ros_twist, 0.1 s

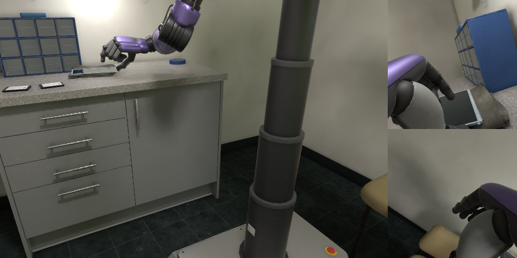R 662 75 1328, 0 0 -100, 100 0 0, 168, tips 26 -19 216, 37 182 218, 7 183 219, -22 184 213, -49 181 180. L -347 992 967, -54 40 -74, 82 5 -57, 44, tips 27 -32 216, 26 -130 218, 11 -76 130, -17 -71 115, -38 -68 104. Camera -663 -636 1231, 43 82 -39, 89 -46 0

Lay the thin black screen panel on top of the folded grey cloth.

right_twist: {linear: {x: 0.000, y: 0.000, z: 0.000}, angular: {x: 0.00, y: 0.00, z: 0.00}}
right_gripper: {position: 0.168}
right_thumb: {thumb_x: 0.000, thumb_y: 0.000, thumb_z: 0.000}
right_index: {index_x: 0.000, index_y: 0.000, index_z: 0.000}
right_middle: {middle_x: 0.000, middle_y: 0.000, middle_z: 0.000}
right_ring: {ring_x: 0.000, ring_y: 0.000, ring_z: 0.000}
right_little: {little_x: 0.000, little_y: 0.000, little_z: 0.000}
left_twist: {linear: {x: 0.000, y: 0.000, z: 0.000}, angular: {x: 0.00, y: 0.00, z: 0.00}}
left_gripper: {position: 0.041}
left_thumb: {thumb_x: -0.009, thumb_y: 0.003, thumb_z: 0.003}
left_index: {index_x: 0.000, index_y: 0.000, index_z: 0.000}
left_middle: {middle_x: 0.000, middle_y: 0.000, middle_z: 0.000}
left_ring: {ring_x: 0.000, ring_y: 0.000, ring_z: 0.000}
left_little: {little_x: 0.000, little_y: 0.000, little_z: 0.000}
